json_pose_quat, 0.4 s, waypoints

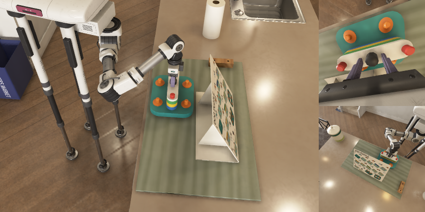R 630 -116 136, 2 -2 -100, -18 98 -3, 54. Base. Camera 907 -1192 1226, -20 62 -76, 95 32 1
{"arm": {"position": [0.630, -0.116, 0.136], "rotation": [0.007, -0.092, 0.996, -0.012], "gripper": 0.054}, "base": [0.000, 0.000, 0.000]}

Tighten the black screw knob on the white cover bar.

{"arm": {"rotation": [0.006, -0.313, 0.950, -0.013]}}
